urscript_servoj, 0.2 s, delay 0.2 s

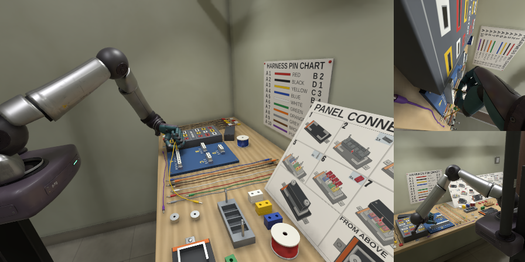R joints -35 67 29 80 -87 93 78, 486 259 54, 0 -83 -55, 100 0 0, 0, tips 17 38 106, 19 54 109, 7 45 63, -11 43 55, -22 42 50. Torso joints 663. Base. Camera 482 -495 405, 13 93 -35, 98 -18 -12
servoj([-0.6068, 1.1709, 0.5144, 1.3934, -1.5152, 1.6268, 1.3675])
rq_move(255)
set_thumb([0.017, 0.038, 0.106])
set_index([0.019, 0.054, 0.109])
set_middle([0.007, 0.045, 0.063])
set_ring([-0.011, 0.043, 0.055])
set_little([-0.022, 0.042, 0.050])
set_torso([0.663])
set_base([0.000, 0.000, 0.0000])

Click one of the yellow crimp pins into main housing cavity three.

servoj([-0.6131, 1.1774, 0.5159, 1.3942, -1.5101, 1.6257, 1.3756])
set_thumb([0.020, 0.056, 0.095])
set_index([0.023, 0.036, 0.095])
set_middle([0.006, 0.045, 0.062])
set_ring([-0.010, 0.043, 0.055])
set_little([-0.022, 0.042, 0.051])
set_base([0.000, 0.000, 0.0006])
